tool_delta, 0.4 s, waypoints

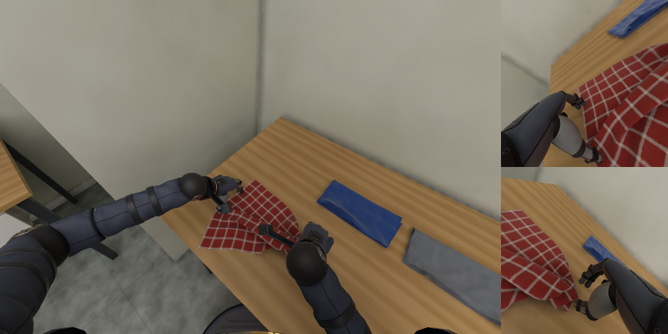R 156 600 207, 2 100 2, 58 -3 81, 29, tips 15 25 124, 23 69 126, 6 69 125, -10 41 64, -22 40 56. L -73 633 376, 1 100 1, -62 1 -78, 92, tips 15 7 124, 24 -100 125, 7 -100 125, -10 -40 67, -22 -39 59. Base. Head 0 50. Camera 670, 0 77 64, 100 0 0

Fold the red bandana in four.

R500501497500500500501t500499500i500500500m500500500r500499502l500500502 L501501499501500500494t500495500i500505500m500504500r500500500l500500501 B500500500 E500501
